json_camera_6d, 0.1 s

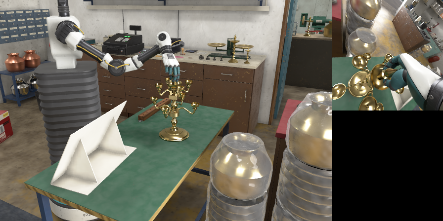R 41 -170 1521, 0 93 37, 38 35 -86, 19, tips 10 29 124, 25 64 126, 6 61 125, -11 43 56, -22 42 51. Base. Camera 740, -1 -93 -37
{"arm": {"position": [0.041, -0.170, 1.521], "rotation": [0.925, -0.144, 0.350, 0.379, 0.346, -0.858], "gripper": 0.019, "thumb": [0.010, 0.029, 0.124], "index": [0.025, 0.064, 0.126], "middle": [0.006, 0.061, 0.125], "ring": [-0.011, 0.043, 0.056], "little": [-0.022, 0.042, 0.051]}, "base": [0.000, 0.000, 0.000]}

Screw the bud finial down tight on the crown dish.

{"arm": {"position": [0.042, -0.171, 1.522], "rotation": [1.000, -0.014, 0.025, 0.029, 0.367, -0.930], "gripper": 0.002, "thumb": [0.021, 0.040, 0.121], "index": [0.023, 0.056, 0.124], "middle": [0.006, 0.059, 0.124], "ring": [-0.011, 0.043, 0.056], "little": [-0.022, 0.042, 0.051]}, "base": [0.000, 0.000, 0.000]}
